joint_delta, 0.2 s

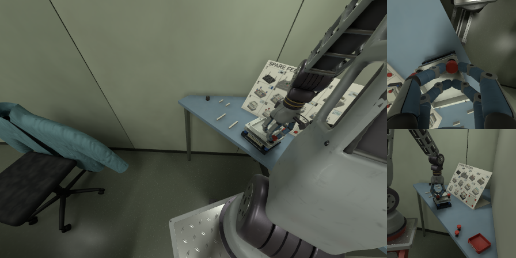R joints 47 10 134 0 36 -133, 550 -264 113, 0 1 -100, 8 100 1, 20, tips 18 -17 146, 18 19 147, -18 6 142, -18 -6 142. Torso joints 355. Base. Camera 307 166 527, 66 -21 -73, -30 -95 0

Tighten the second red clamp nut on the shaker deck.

R510503492495503782485t500511496i500482493m500495498r500505498 B500500500
